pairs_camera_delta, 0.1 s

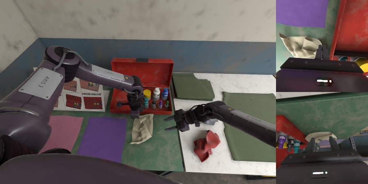R 171 195 719, -71 42 57, -3 79 -62, 50. L -15 152 769, 0 62 79, 4 -79 62, 2. Base. Head 17 52. Camera 759, 0 -62 -79

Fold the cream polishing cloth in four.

R: position x=+0 y=+0 z=+0 grip=+10 | L: position x=+4 y=-8 z=-25 rotation rx=+0.0 ry=-0.1 rz=+0.0 grip=-2 | base forward=+0 left=+0 turn_left=+0.0 | head pan=+0.1 tilt=+0.0
